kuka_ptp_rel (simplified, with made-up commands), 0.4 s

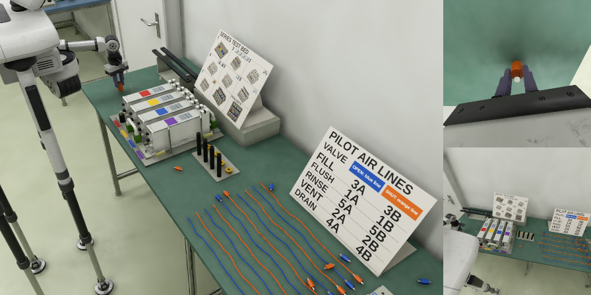R joints -105 88 94 118 93 87 61, 540 308 49, 0 0 -100, -96 -27 0, 23. Torso joints 672. Base. Camera 53 -1466 1082, 41 65 -64, 85 -53 1

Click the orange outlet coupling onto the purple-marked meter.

PTP_REL {A1 2.42, A2 5.52, A3 -8.75, A4 1.69, A5 -9.21, A6 4.82, A7 0.52}
GRIP(0.0)
